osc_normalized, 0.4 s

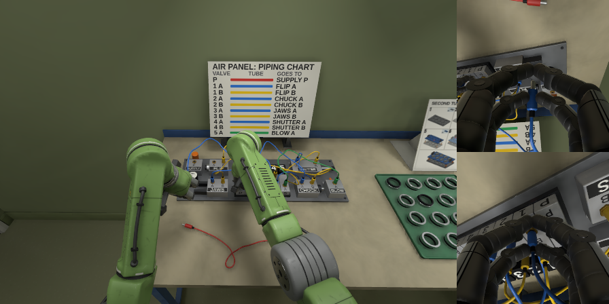R 598 -69 82, 23 -11 -97, 45 89 1, 0, tips 18 -6 147, 18 5 148, -18 9 146, -18 -10 146. L 497 133 188, 38 -10 -92, 25 97 0, 0, tips 18 7 146, 18 -6 146, -18 -11 147, -18 11 146. Base. Head 0 46. Camera 109 0 747, 70 0 -72, 0 -100 0

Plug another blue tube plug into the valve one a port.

[0.002, -0.001, -0.002, 0.000, 0.000, 0.000, 1.00, 0.000, 0.000, 0.000, 0.000, 0.000, 0.000, 0.000, 0.000, 0.000, 0.000, 0.000, 0.000, 0.000, 0.000, 0.000, 0.000, 0.000, 0.000, 1.00, 0.000, 0.000, 0.000, 0.000, 0.000, 0.000, 0.000, 0.000, 0.000, 0.000, 0.000, 0.000, 0.000, 0.000, 0.000, 0.000, 0.000]
